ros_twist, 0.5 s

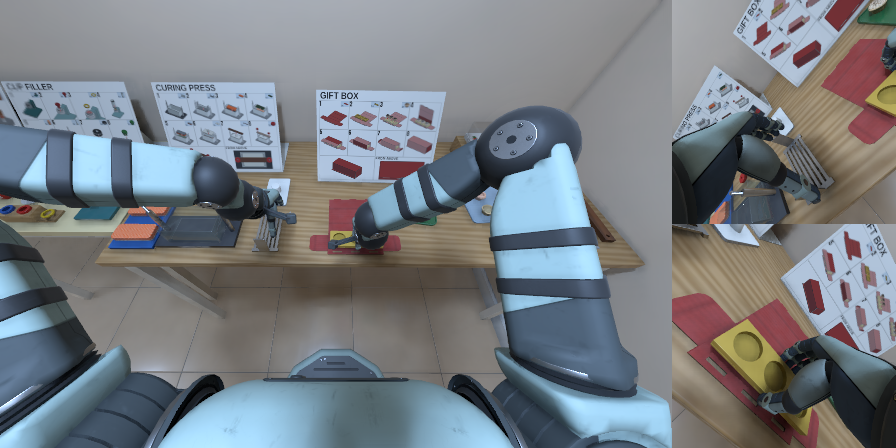R 484 -63 32, 0 0 -100, 100 -1 0, 48, tips 13 8 104, 18 69 105, 3 69 105, -10 69 102. L 471 153 151, 0 0 -100, -100 1 0, 81, tips 13 10 103, 18 -89 104, 3 -90 105, -11 -90 102. Base. Head 0 54. Camera 127 1 606, 58 0 -81, 0 -100 0

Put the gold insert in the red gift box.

right_twist: {linear: {x: 0.000, y: 0.002, z: -0.023}, angular: {x: 0.00, y: 0.00, z: 0.00}}
right_gripper: {position: 0.034}
right_thumb: {thumb_x: 0.000, thumb_y: 0.000, thumb_z: 0.000}
right_index: {index_x: 0.000, index_y: 0.000, index_z: 0.000}
right_middle: {middle_x: 0.000, middle_y: 0.000, middle_z: 0.000}
right_ring: {ring_x: 0.000, ring_y: 0.000, ring_z: 0.000}
left_twist: {linear: {x: 0.000, y: 0.000, z: 0.000}, angular: {x: 0.00, y: 0.00, z: 0.00}}
left_gripper: {position: 0.081}
left_thumb: {thumb_x: 0.000, thumb_y: 0.000, thumb_z: 0.000}
left_index: {index_x: 0.000, index_y: 0.000, index_z: 0.000}
left_middle: {middle_x: 0.000, middle_y: 0.000, middle_z: 0.000}
left_ring: {ring_x: 0.000, ring_y: 0.000, ring_z: 0.000}
cmd_vel: {linear: {x: 0.000, y: 0.000}, angular: {z: 0.000}}
head: {pan: 0.00, tilt: 0.00}
